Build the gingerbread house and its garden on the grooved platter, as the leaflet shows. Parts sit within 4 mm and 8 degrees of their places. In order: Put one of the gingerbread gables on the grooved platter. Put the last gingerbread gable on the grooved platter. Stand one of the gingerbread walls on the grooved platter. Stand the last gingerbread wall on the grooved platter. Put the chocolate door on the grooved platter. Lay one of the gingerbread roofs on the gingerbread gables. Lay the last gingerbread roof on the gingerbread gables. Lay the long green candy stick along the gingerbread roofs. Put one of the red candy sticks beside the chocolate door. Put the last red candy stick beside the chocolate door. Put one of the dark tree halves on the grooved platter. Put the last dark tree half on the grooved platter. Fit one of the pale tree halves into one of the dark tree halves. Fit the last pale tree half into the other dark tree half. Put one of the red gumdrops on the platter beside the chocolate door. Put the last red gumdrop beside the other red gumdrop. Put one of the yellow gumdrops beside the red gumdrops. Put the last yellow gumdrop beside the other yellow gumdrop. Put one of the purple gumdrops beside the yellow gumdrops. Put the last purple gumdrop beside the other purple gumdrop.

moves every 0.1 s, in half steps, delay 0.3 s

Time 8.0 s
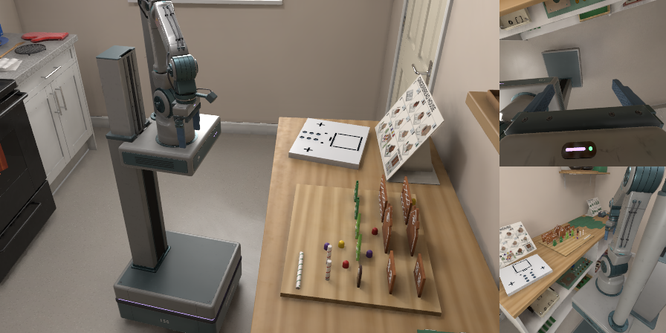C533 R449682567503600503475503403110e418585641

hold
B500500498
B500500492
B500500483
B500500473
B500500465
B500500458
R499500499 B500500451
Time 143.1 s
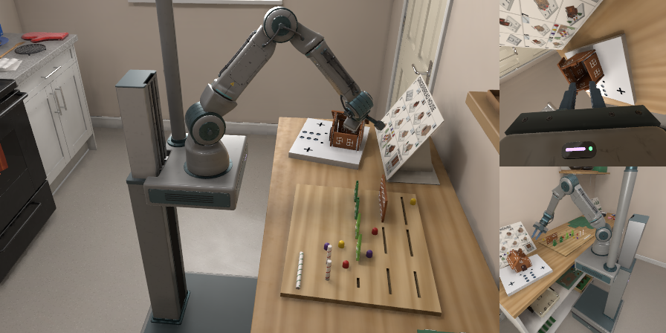C533 R594697620520565574446570453024e520597590

R504496398511514523500
R504500398512514524500
R502502402512516524500
R504502404512516524500e530532454
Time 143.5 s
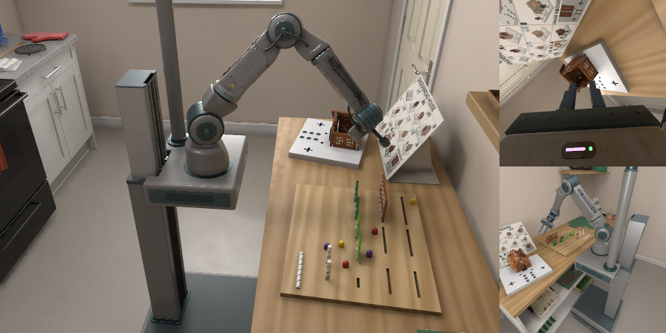C533 R594694599518562576431563465024e524599581

R502508405514518526500
R502516408515518527500
R507518407515518527500
R509516407512516527500
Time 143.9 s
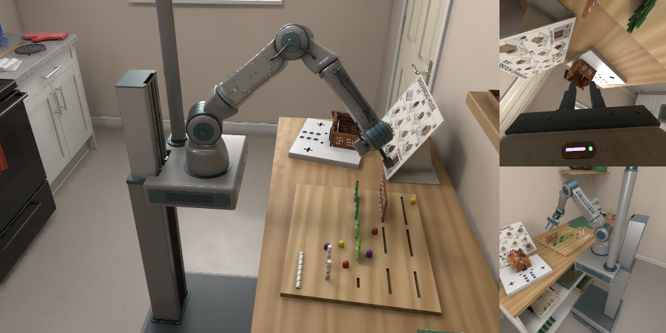C533 R595695578516558580417552479024e530604571

R509516407512518527500e527556442
R508516405514518526500
R508520405515518527500
R508522408515518527500
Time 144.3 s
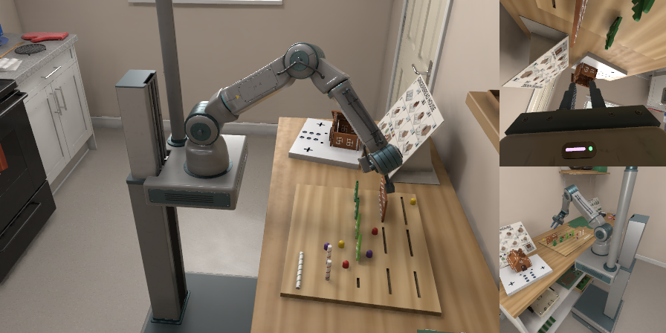C533 R597698559515553583407536494024e537614559

R509526412514518526500e499560417
R508528419512516524500e487556409
R511538436511514520500
R515552461508510514500
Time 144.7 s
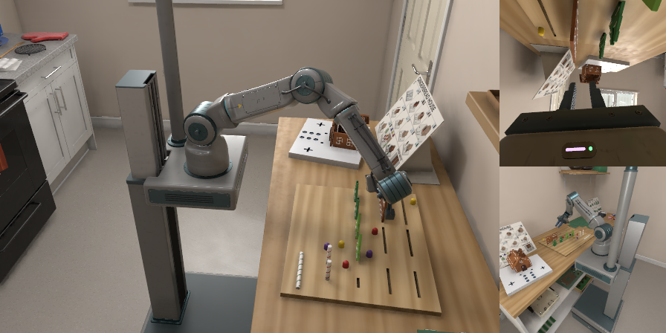C533 R598702540516548586402516509024e541627545

R517568492503506509500
R515572510
R510568516
R507560516
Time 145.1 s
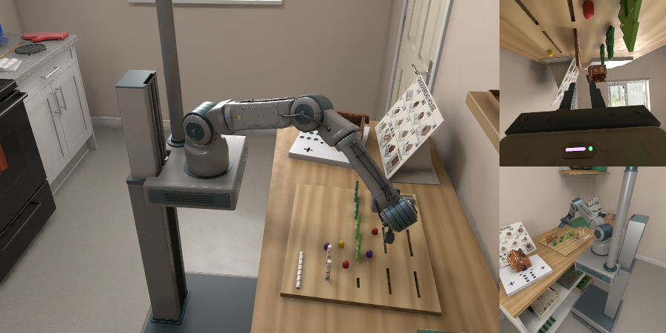C533 R601711528517544588402502518024e540640530

R506548511
R506536509
R506524506
R504514504
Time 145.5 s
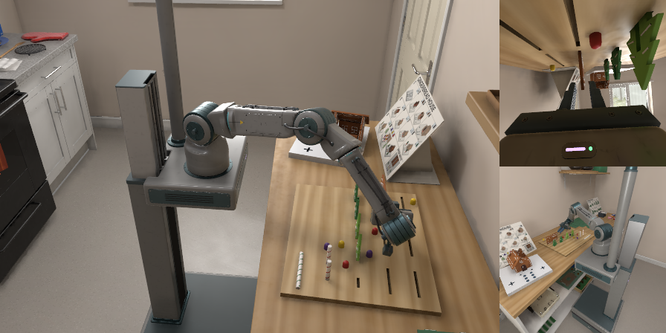C533 R603725531517544588402501519024e543650529

R503506503
hold
hold
hold
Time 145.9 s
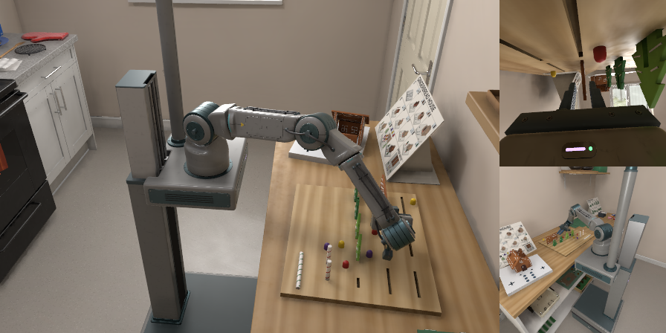C533 R604729533518545588402502519024e544654529

R500502503
R499504507
R500506514
R501506518
R501508521
R501510524
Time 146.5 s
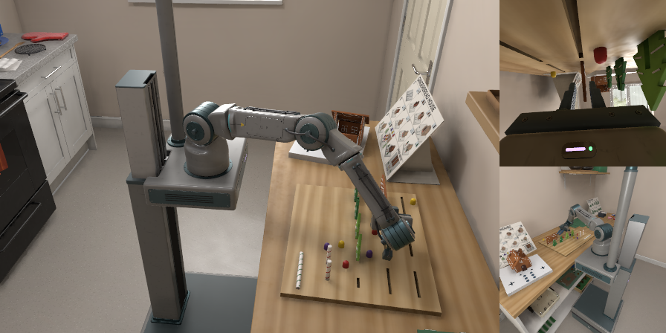C533 R604730533518545588402502519024e544654530

R501510521501500499500
R501508518
R500504511
R501502507
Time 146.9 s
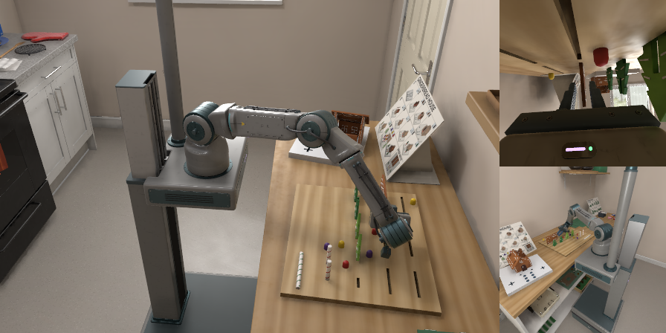C533 R604732537518545588402502519024e545653532

hold
hold
hold
R500498500500500500476
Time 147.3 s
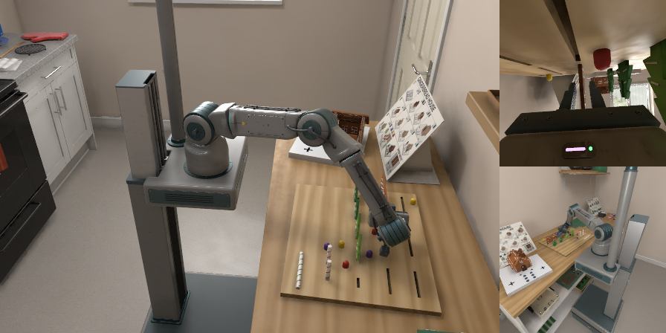C533 R604733540518544588402502519024e545653533

hold
R501498501500498500500
hold
R500500500
